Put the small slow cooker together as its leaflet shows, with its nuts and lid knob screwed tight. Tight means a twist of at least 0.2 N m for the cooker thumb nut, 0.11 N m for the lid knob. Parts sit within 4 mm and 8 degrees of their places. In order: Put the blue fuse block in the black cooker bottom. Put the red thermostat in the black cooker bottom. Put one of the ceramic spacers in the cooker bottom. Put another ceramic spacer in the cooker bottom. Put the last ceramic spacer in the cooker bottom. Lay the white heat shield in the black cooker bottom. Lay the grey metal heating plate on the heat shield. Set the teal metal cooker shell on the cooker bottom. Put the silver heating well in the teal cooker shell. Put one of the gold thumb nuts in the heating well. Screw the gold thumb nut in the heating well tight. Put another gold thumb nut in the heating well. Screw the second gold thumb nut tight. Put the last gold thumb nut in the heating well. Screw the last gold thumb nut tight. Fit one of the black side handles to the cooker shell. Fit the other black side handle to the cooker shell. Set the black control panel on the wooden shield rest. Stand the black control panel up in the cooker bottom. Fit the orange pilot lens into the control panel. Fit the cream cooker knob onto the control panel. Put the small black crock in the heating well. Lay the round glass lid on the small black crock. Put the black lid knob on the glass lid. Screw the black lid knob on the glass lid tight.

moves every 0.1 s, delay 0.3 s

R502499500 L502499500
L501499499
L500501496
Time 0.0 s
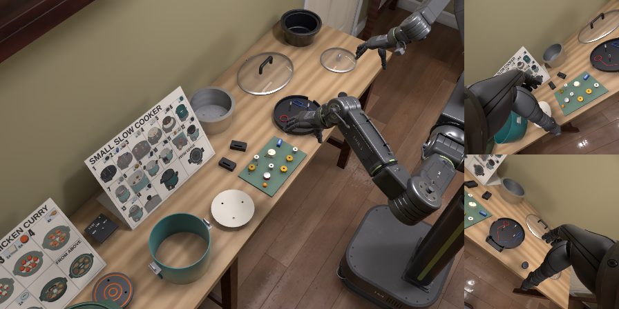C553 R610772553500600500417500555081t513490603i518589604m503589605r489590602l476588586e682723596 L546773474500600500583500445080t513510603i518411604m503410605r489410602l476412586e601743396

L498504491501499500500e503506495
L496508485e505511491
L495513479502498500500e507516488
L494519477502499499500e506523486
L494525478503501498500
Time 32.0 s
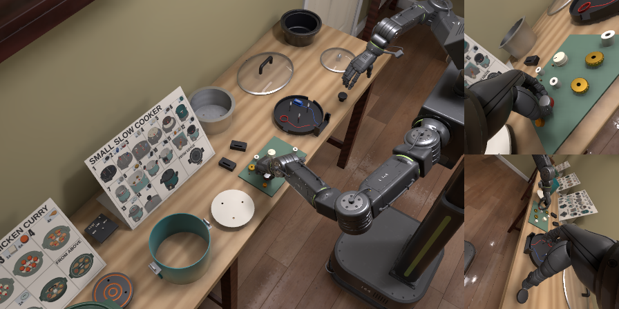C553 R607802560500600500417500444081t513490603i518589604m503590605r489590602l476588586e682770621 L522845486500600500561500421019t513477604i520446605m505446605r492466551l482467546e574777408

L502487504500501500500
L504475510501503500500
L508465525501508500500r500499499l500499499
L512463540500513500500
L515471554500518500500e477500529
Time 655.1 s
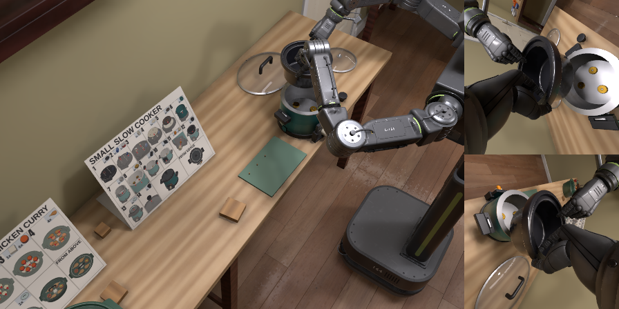C553 R568783588469590531451513414008t513525604i513553605m506538552r492535547l482535543e659754623 L549783552457590506461488409008t513475604i513447605m505462553r491464547l482465543e575765461

hold
hold
hold
R503500493500499500500 L505500492500498500500
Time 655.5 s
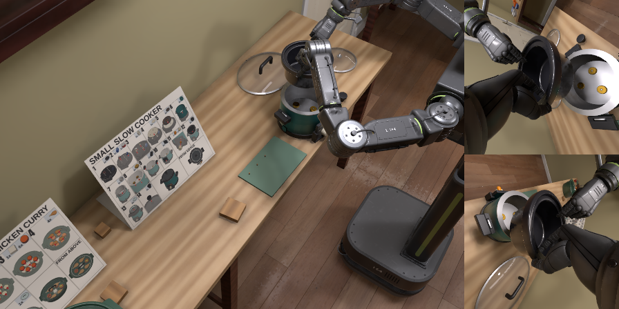C553 R568783589469590531451513414008t513525604i513553605m506538552r492535547l482535543e659754623 L549783552457590506461488409008t513475604i513447605m505462553r491464547l482465543e575765462

R502503486500497500500 L506503484500497500500
R501507476500495500500 L508507473500495500500
R501509468500493501500 L509509465500493501500
R502511466501493501500 L511511463500493501500
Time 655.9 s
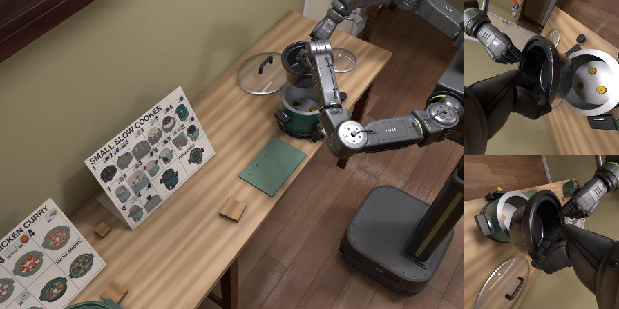C553 R568784587469590530452513413008t513525604i513553605m506538552r492535547l482535543e658754622 L550784550457590506463488408008t513475604i513447605m505462553r491464547l482465543e576765460

R502513470501494501500 L510512466499493500500
R502514480500496500500 L508513477
R502514490 L506513488
R502510497 L504509496
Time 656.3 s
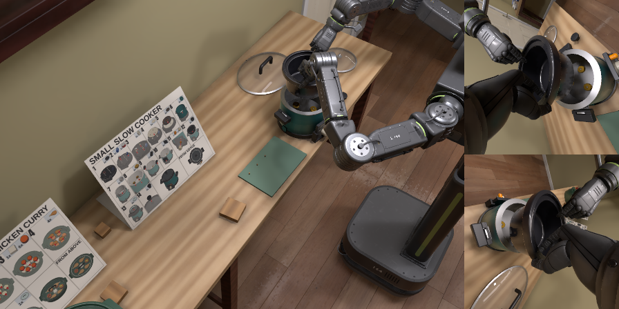C553 R567788577466590529459513410008t513525604i513553605m506538552r492535547l482535543e655756620 L552788539456590503469488406008t513475604i513447605m505462553r491464547l482465543e580767449

hold
hold
hold
hold
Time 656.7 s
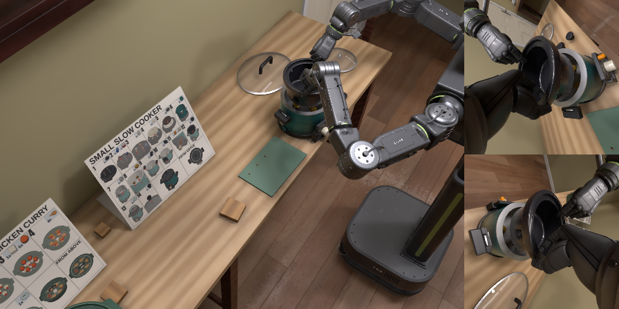C553 R567792575466590527460513409008t513525604i513553605m506538552r492535547l482535543e654758619 L553792536456590501471487405008t513475604i513447605m505462553r491464547l482465543e582768445

hold
R503505500501500501500 L502506500501500501500
R503513500502500502500 L502514500502500502500
R503522499e500509502 L502523499
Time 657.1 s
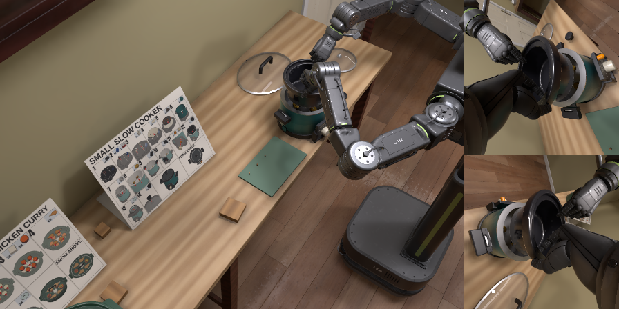C553 R567792574466590527460513409008t513525604i513553605m506538552r492535547l482535543e654758620 L553792536456590501471487405008t513475604i513447605m505462553r491464547l482465543e582768445

R503527499e498512501 L503528499
R502530499e499512501 L503531499
R502531500 L503531500
R503528500 L503527500
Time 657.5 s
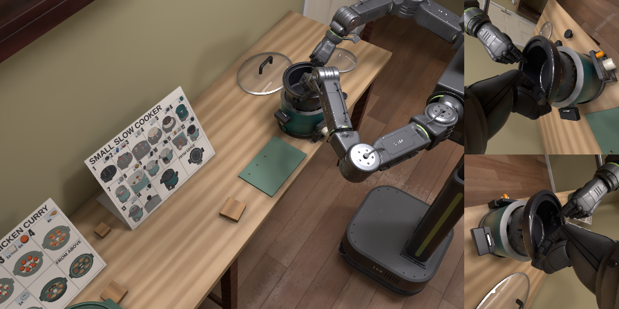C553 R567798574464589529460513409008t513525604i513553605m506538552r492535547l482535543e655761620 L553798536455589503472489405008t513475604i513447605m505462553r491464547l482465543e583770443

R503522500 L503521500
R503513500 L503513500
hold
hold
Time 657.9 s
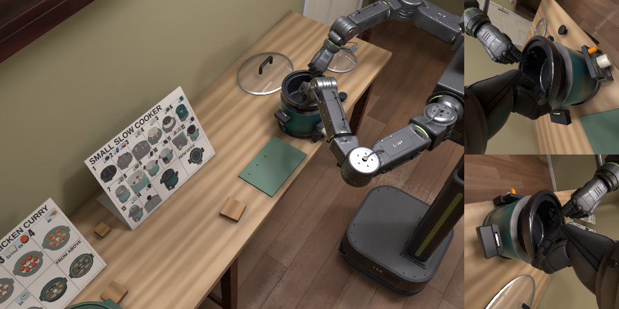C553 R567808574464589529460513409008t513525604i513553605m506538552r492535547l482535543e655765621 L553808536455589503471489405008t513475604i513447605m505462553r491464547l482465543e583773442

hold
hold
R503498500
R503500500 L503499500
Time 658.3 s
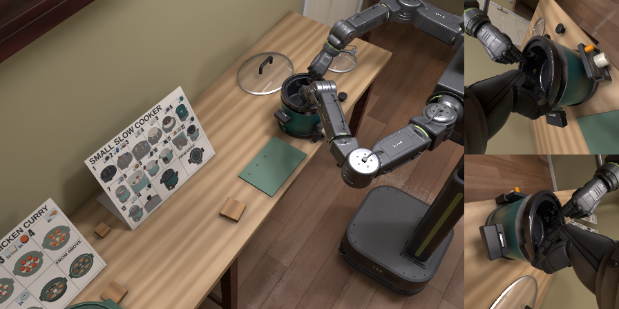C553 R567810574464589529460513409008t513525604i513553605m506538552r492535547l482535543e654766621 L553810536455589503471489405008t513475604i513447605m505462553r491464547l482465543e584774442

R503502501 L503501501
R503503501 L503503501
R502504501 L502504501
R502504500 L502504500
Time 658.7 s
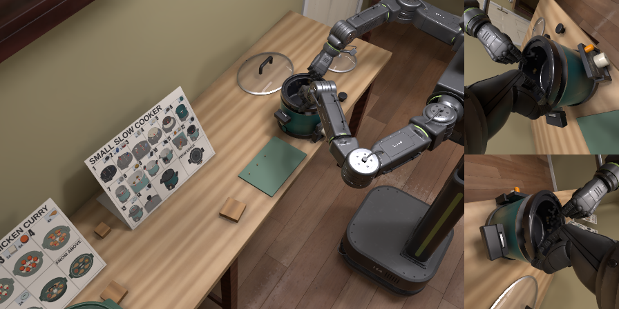C553 R567811575464589529460513409008t513525604i513553605m506538552r492535547l482535543e655766621 L553811536455589503471489405008t513475604i513447605m505462553r491464547l482465543e584774442

R502504500 L502504500
R503504500 L502504500
R503504500 L503504500
hold
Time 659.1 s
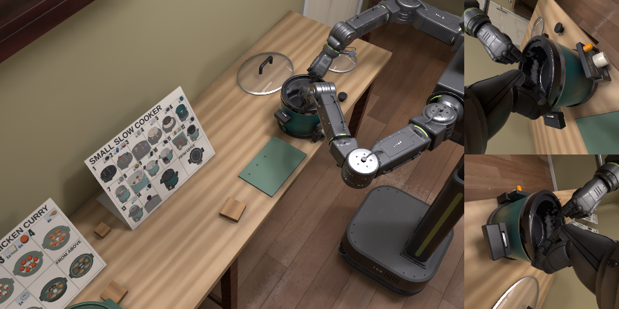C553 R567813575464589529460513409008t513525604i513553605m506538552r492535547l482535543e655768621 L553813536455589503471489405008t513475604i513447605m505462553r491464547l482465543e583774442

hold
R502500500
R502498500 L502497500
hold
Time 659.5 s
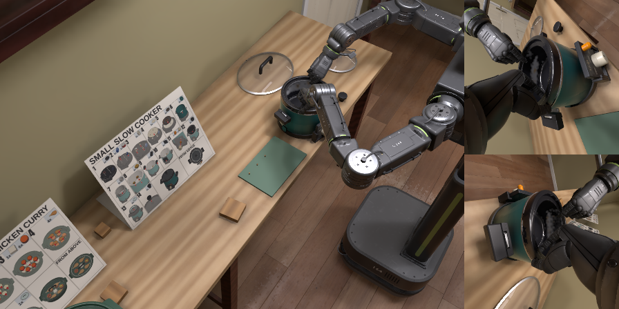C553 R567814575464589529460513409008t513525604i513553605m506538552r492535547l482535543e655768621 L553814536455589503472489405008t512475604i513447605m505462553r491464547l482465543e584775442

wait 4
R502499500t501520493i503481493r500501500 L502499500t501481493i503518493
Rt500505499i501495499r500501500 Lt500495499i501505499
Rt500499500i500501500r500499500 Lt500501500i500499500
Rt500499500i500501500r500499500 Lt500501500i500499500
Rt500498500i500501500 Lt500502500i500499500
Rt500498500i500502500 Lt500502500i500498500
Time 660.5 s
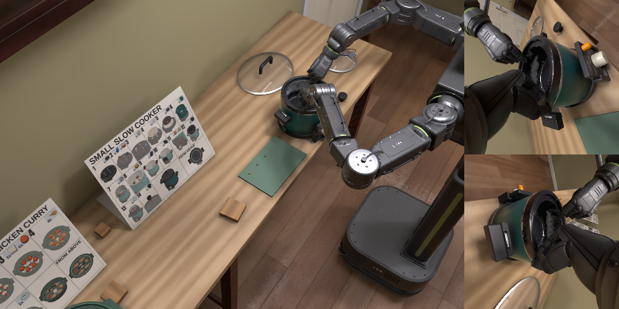C553 R567814575464589529460513409011t513523605i513554606m506538552r492536547l482535543e655768621 L553814536455589503471489405010t512477605i513446605m505462553r491464547l482465543e583775442

Rt500494499i500506499m500499502r500500501l500500501 Lt500507500i500493500m500501502r500500501l500500501
Rt500493499i500509499m500499505r500501504l500499503 Lt500507500i500492500m500501506r500502505l501502502
Rt500495500i500506500r500499505 Li500495500m500502506r500501504l500502504
Rm499500505r500499503l500498504 Lm500501506l500501503
Rm499500505r499500502l500500503 Lm500500504r500500502l500500502
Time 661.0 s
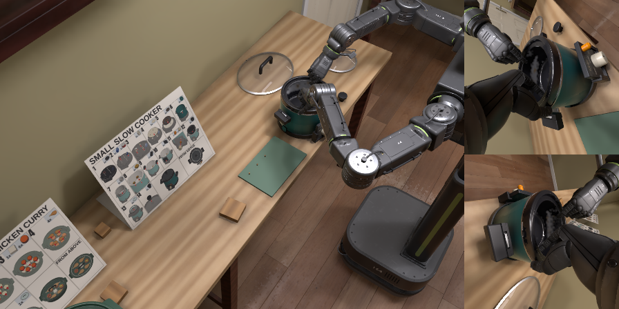C553 R567814575464589529460513409017t513519604i513559605m506538554r492535548l482535543e654768621 L553814536455589503471489405017t512481605i513441605m505463554r491464547l482465543e583775442

Rr500500502 Lt501500500m500499503l500499503
Rm500500503r500500502l500500501 Lr500500502
Rl500500501 Lr500500502l500500501
Rr500500502 Lm500500501l500500501
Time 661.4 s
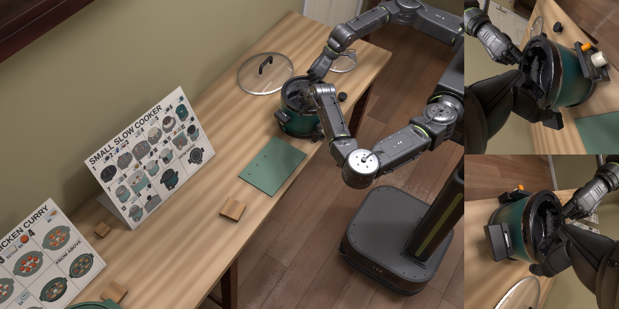C553 R567814575464589529460514409023t513515605i513564605m505537560r492534552l482533548e654768621 L553814536455589503471489405022t512485605i513437605m505464561r492466552l482467547e583775442

Rl501499502 Lr500500502
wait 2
R502497500 L502497500
R502491500 L502491500
R502485500 L502485500
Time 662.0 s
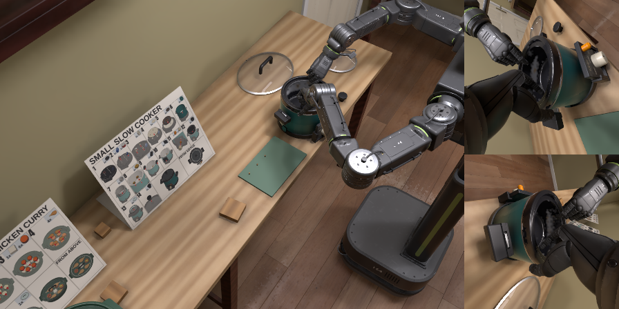C553 R567814575464589529460514409023t513515605i513564605m505537562r492534555l482533550e654768621 L553814536455589503471489405022t513485605i513437605m505464562r492466555l481466549e583775442

R501481500 L501482500
R501482500 L501483500l501501500
L501488500
R502494500
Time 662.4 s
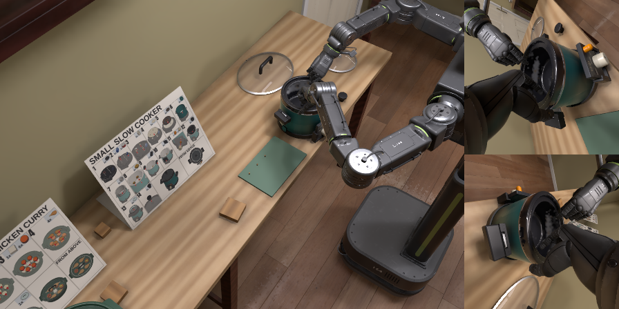C553 R568810575464589529460514409023t513515605i513564605m505537562r492534555l482532550e655767621 L553810536455589503471489405022t513485605i513437605m505464562r492466555l481466549e583774442

Ll500500501
hold
hold
hold
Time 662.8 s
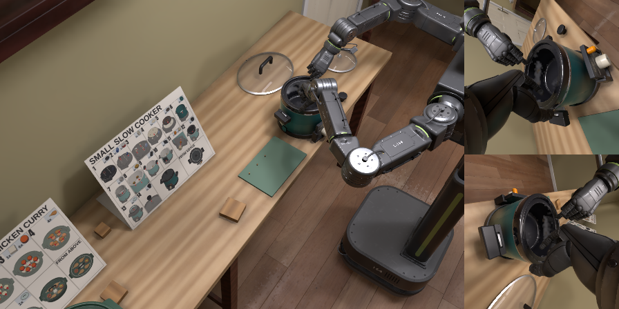C553 R567807575464589529460513409023t513515605i513564605m505537562r492534555l482532550e654766621 L553808536455589503471489405022t513485605i513437605m505464562r492466555l482467550e583773443

hold
R501499501
L501499501
hold
R501499500
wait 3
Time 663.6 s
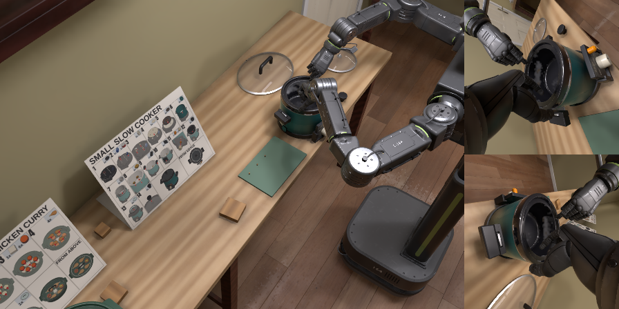C553 R567807575464589529460514409023t513515605i513564605m505537562r492534555l482532550e654766621 L553808536455589503471489405022t513485605i513437605m505464562r492466555l482467550e583773443

Rt500497501i500505501
Rt500488501i500514501
Rt500480500i500521499
Rt500479498i500519497
Rt500485497i500512497
hold
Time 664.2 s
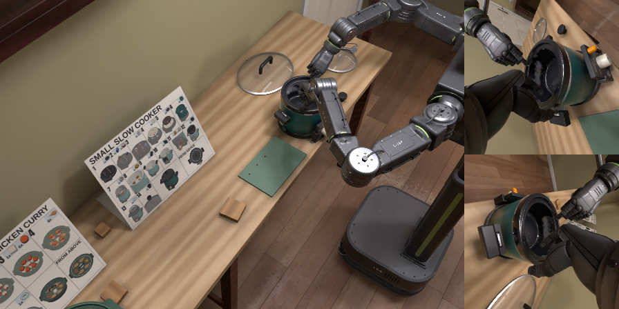C553 R567807575464589529460514409040t513504606i512577606m505537562r492534555l482532550e654766621 L553808536455589503471489405022t513485605i513437605m505464562r492466555l482467550e583773443

Rt500497499
hold
hold
hold
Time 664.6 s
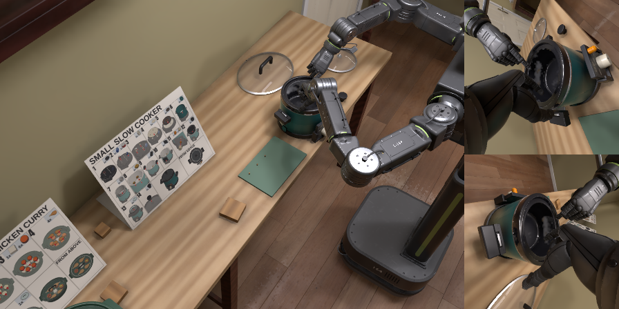C553 R567807575464589529460514409061t512489603i512589603m505537562r492534555l482532550e654766621 L553808536455589503471489405022t513485605i513437605m505464562r492466555l482467550e583773443

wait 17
R508499511498503499500t500508501i500492500 L497495494501497499500
R515498522496508497500t500512498i500484492 L493492489501494497500
R521500535492513496500t500515491i500483487 L489489483502490495500
R525503541490517495500t500513487i501488488e528503525 L489488482503487493500
R525508543489520494500t500510489i501490494e529504524 L489489483503485492500
R524511542488521493500t501510494i501496499 L490491485503484491500
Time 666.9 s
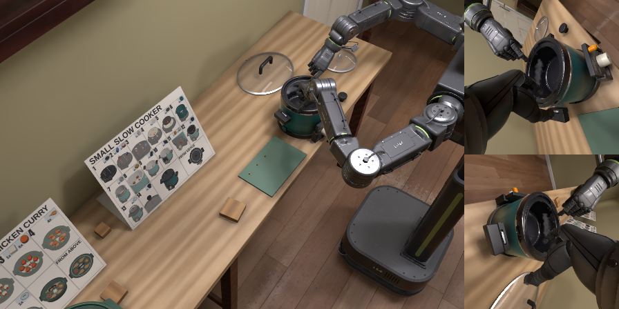C553 R570807580468591528455511412040t513502602i512572597m505537562r492534555l482532550e658766625 L551806534457590502476490403022t513485605i513437605m505464562r492466555l482467550e584773441

R524514541488521493500t500503498i500496500 L491493488503484490500
R524516543488521493500t500504499 L492495490503483490500
R528519548488521493500i500496499l500500499 L495497493503483491500
R531522553488520493500t500501500i500499500e538511520 L496498494503483491500
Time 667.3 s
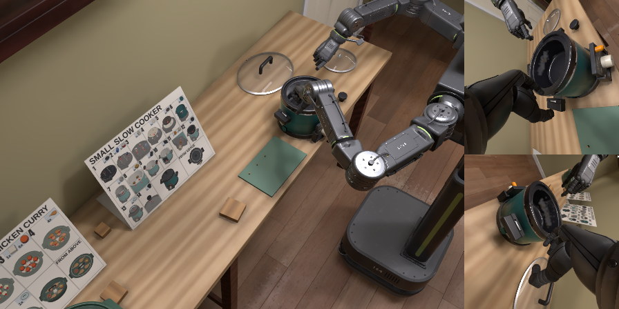C553 R578811593480596522437504423024t513514591i514564591m505537562r492534555l482532550e668768633 L547803528466594498492495400022t513485605i513437605m505464562r492466555l482467550e586772438

R535523556489519494500t500501500i500497500e542511519 L497499496503483491500
R537523558491516495500t501506499i501494499m500500498r500500498l500501498 L498499496504483491500
R538524559492514495500t501500500i500499500m500499500r500499500l500500501 L498500496504483491500
R538524559493512496500t500499500i499503500r500500501l500500501 L498500496504483491500
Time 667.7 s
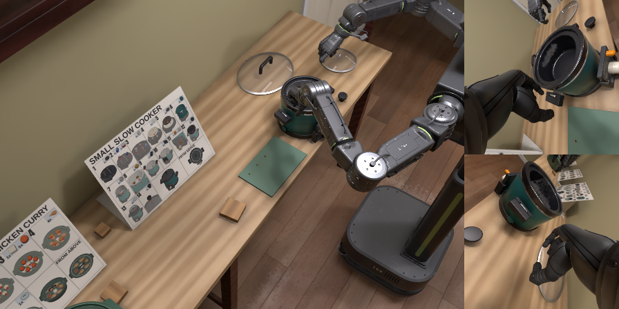C553 R587817609491599512421500438022t513515591i514562591m505537562r492534555l482533550e680772639 L546803526477597497510499401022t513485605i513437605m505464562r492466555l482467550e587772438

R538525558494511496500t500498501i499505501m500500501 L497500496503483491500
R538525558495509497500 L497499495503484491500
R538527557496508497500e531512504 L497498494503484491500
R536528553497506498500e525509503 L496497493503485491500
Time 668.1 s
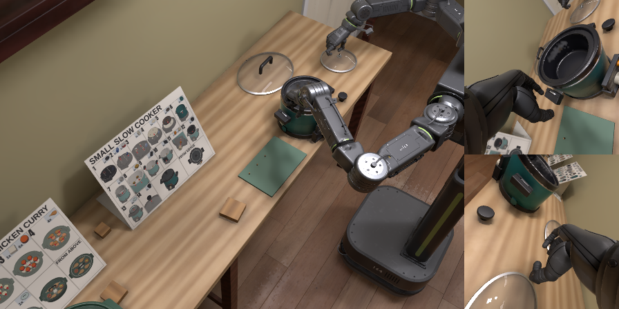C553 R599825627497600504413499450020t514516590i514562591m505536562r492534556l482533550e693776643 L545803525487599497528501404022t513485605i513437605m505464562r492466555l482467550e587772437

R529528542498505498500e518509501 L496497493503487493500
R521525529 L497497494502490495500
R512517516 L498497496501494497500
hold
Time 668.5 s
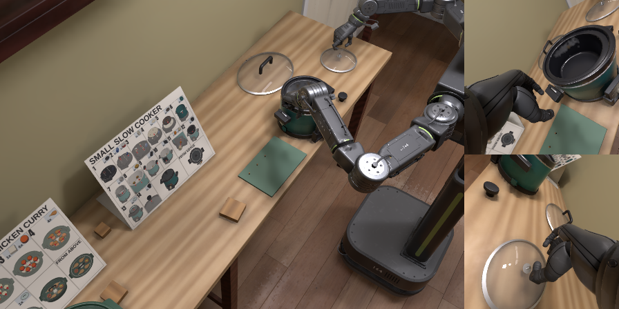C553 R610834644499600500410500457021t514516591i514563591m505537562r492534556l482533550e702780645 L544803523497600499544501410022t513485605i513437605m505464562r492466555l482467550e587772436

hold
hold
hold
hold
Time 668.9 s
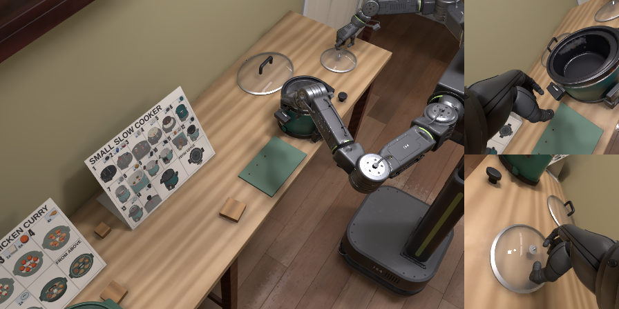C553 R612838648500600500409500458021t514516591i514563591m505537562r492534556l482533550e704782644 L543802522500600500549500413022t513485605i513437605m505464562r492466555l482467550e588772436

hold
R500499499
hold
R500499499
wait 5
R495503495
R490507491
R488513490
R490516491
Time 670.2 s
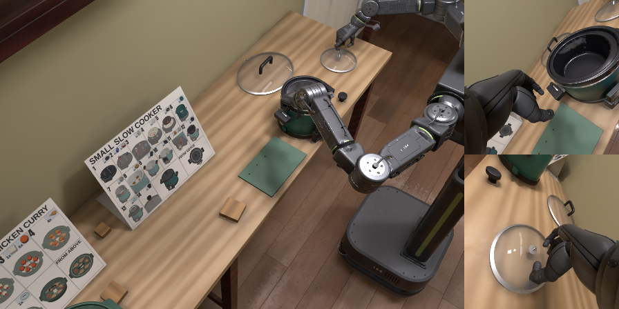C553 R612838648500600500409500458021t514516591i514563591m505537562r492534556l482533550e703782644 L543802522500600500549500413022t513485605i513437605m505464562r492466555l482467550e588772436

R494516494
R498514496
R500509498
hold
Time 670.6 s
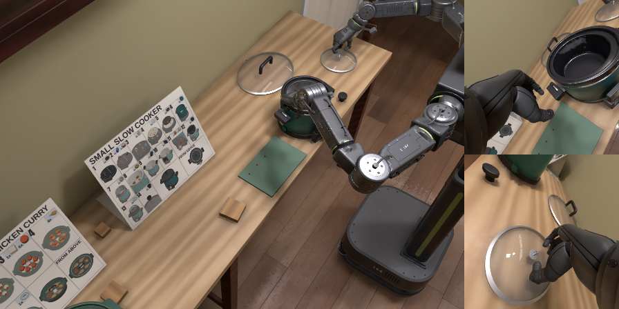C553 R608842645500600500409500458021t514516591i514563591m505537562r492534556l482533550e700784644 L543802522500600500549500413022t513485605i513437605m505464562r492466555l482467550e588772436

hold
hold
hold
hold
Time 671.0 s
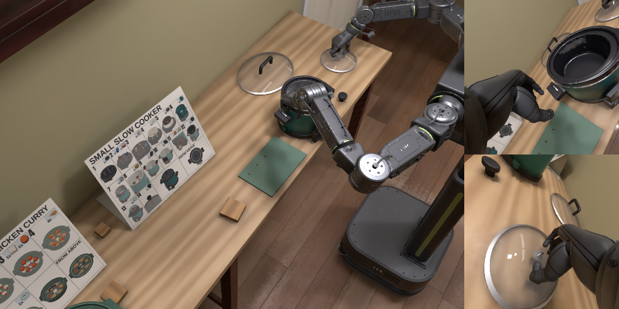C553 R608845644500600500409500458021t514516591i514563591m505537562r492534556l482533550e699785643 L543802522500600500549500413022t513485605i513437605m505464562r492466555l482467550e588772436

R501501500500501500500
R501503500
R501504500
R501504500
R501504500
R501504500
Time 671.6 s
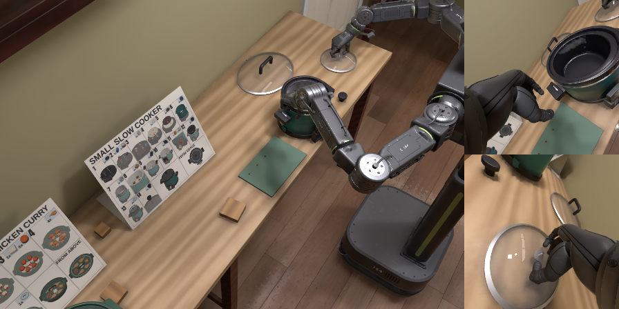C553 R608846644500600500409500459021t514516591i514563591m505537562r492534556l482533550e699786643 L543802522500600500549500413022t513485605i513437605m505464562r492466555l482467550e588772436

R501499500
hold
hold
hold
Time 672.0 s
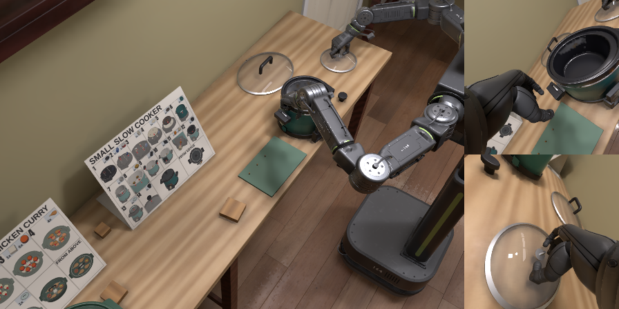C553 R608847645500600500409500459021t514516590i514563591m505537562r492534556l482533550e699786643 L543802522500600500549500413022t513485605i513437605m505464562r492466555l482467550e588772436

hold
Rt500499499i500499500
Rt501505499i501495500
R501500499
Rt500504500i500495500
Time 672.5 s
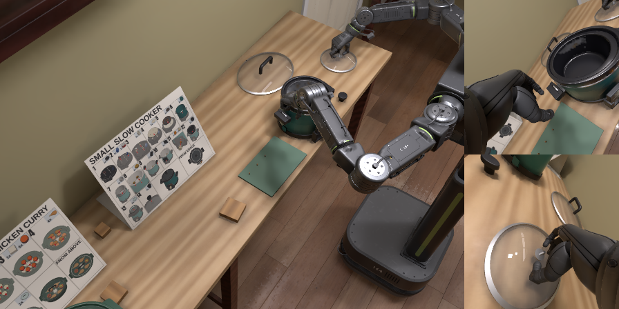C553 R608846645500600500409500459021t514516591i514563591m505537562r492534556l482533550e699786643 L543802522500600500549500413022t513485605i513437605m505464562r492466555l482467550e588772436

Rt500502500i500495500
R501500500
Rt500502500i501495500
Rt500503500i500496500
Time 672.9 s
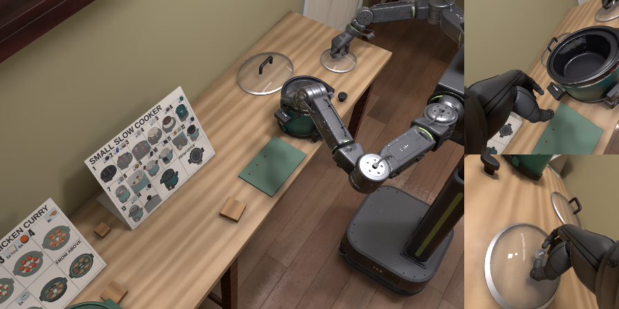C553 R608846644500600500409500459014t514521590i514557591m505537562r492534556l482533550e699786643 L543802522500600500549500413022t513485605i513437605m505464562r492466555l482467550e588772436

Ri500496501
Rt500501501i500496501
Rt500499500i500500501
Rt500503498i500497498m500500499r500500499l500500499
